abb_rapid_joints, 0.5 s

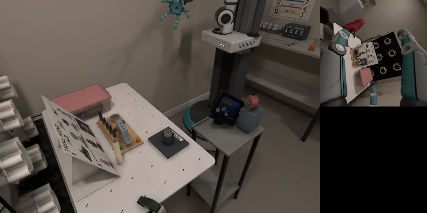R joints 32 -9 141 92 77 -52, 490 20 484, 68 73 -13, 73 -65 19, 158, tips 0 -90 147, 85 -28 147, 53 73 147, -53 73 147, -85 -28 147. Torso joints 715. Base. Camera 1161 1124 743, -36 -72 -60, -88 47 -3
MoveAbsJ [31.9,-9.4,141.2,91.9,76.9,-52.0], vmax, fine, tool0;
g_MoveTo 158.1;
Set_thumb [0.0,-89.8,146.7];
Set_index [85.5,-27.9,146.7];
Set_middle [52.8,72.8,146.7];
Set_ring [-52.8,72.8,146.7];
Set_little [-85.5,-27.9,146.7];
Set_torso [715.0];
Set_base [0.0,0.0,0.0];

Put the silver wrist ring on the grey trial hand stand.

MoveAbsJ [32.0,-9.3,141.1,91.9,76.9,-52.0], vmax, fine, tool0;
Set_base [90.0,13.9,-0.1];
